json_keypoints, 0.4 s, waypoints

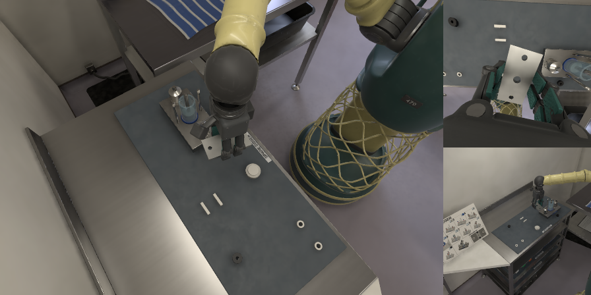R 771 -328 205, 0 0 -100, -48 -88 0, 53. Camera 995 -165 755, -34 -26 -90, -64 76 2
{"arm": {"points": [770.3, -328.3, 325.0, 788.5, -295.9, 205.1, 753.2, -360.3, 204.8]}}

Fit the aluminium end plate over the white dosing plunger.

{"arm": {"points": [728.5, -473.9, 352.9, 738.6, -443.2, 233.1, 718.7, -503.7, 232.8]}}
